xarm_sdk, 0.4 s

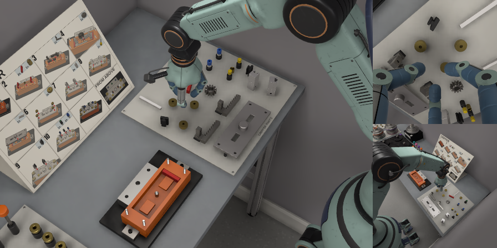R 520 1 99, 0 -5 -100, 42 -91 4, 31, tips 0 -23 147, 20 12 146, -20 12 146. Base. Camera 47 704 1153, 32 -49 -81, -83 -56 0
arm.set_servo_cartesian([520.2, 1.0, 99.2, 177.6, 1.0, 24.7])
arm.set_gripper_position(184)
arm.move_thumb(0.0, -23.4, 146.6)
arm.move_index(20.1, 12.0, 146.5)
arm.move_middle(-20.0, 11.9, 146.5)
base.move(0.0, 0.0, 0.0)

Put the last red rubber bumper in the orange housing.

arm.set_servo_cartesian([545.8, -55.1, 93.1, 178.7, -0.5, -21.1])
arm.set_gripper_position(182)
arm.move_thumb(0.0, -23.5, 146.5)
arm.move_index(20.1, 12.1, 146.4)
arm.move_middle(-20.1, 12.0, 146.4)
